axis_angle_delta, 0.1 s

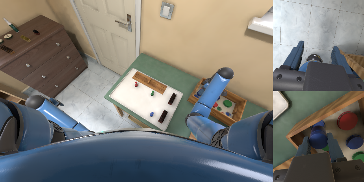R 467 -485 112, 2 -1 -100, 58 -82 2, 41. L 299 558 116, 16 25 -95, 84 -54 0, 66. Base. Camera 94 2 817, 46 1 -89, 3 -100 0

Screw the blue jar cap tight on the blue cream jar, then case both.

right position: -0.1 0.1 -2.8; rotation: 0.49 0.87 -0.03 1.0; gripper: 3.1
left position: 0.0 0.0 0.0
base: 0.0 0.0 0.0
